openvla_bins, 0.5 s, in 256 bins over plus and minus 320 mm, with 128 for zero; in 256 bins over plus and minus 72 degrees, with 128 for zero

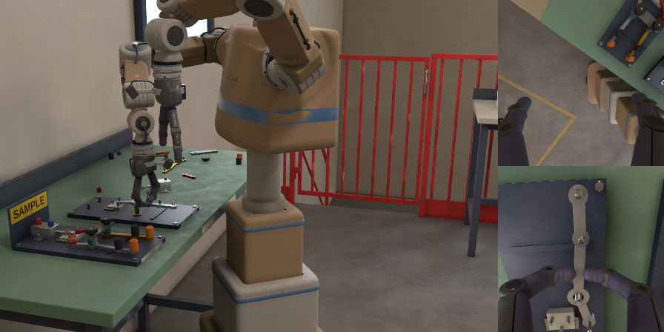R -281 110 1699, 3 97 24, -37 24 -90, 7, tips 0 -14 129, 0 10 130. L -167 -39 1314, 0 96 27, -34 -26 91, 126, tips 0 75 146, 0 -74 147. Base. Camera 1472, 0 -96 -27

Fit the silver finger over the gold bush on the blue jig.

128 131 129 128 128 128 0 128 128 128 128 128 128 128 128 128 128 128 128 255 128 128 128 128 128 128 128 128 128
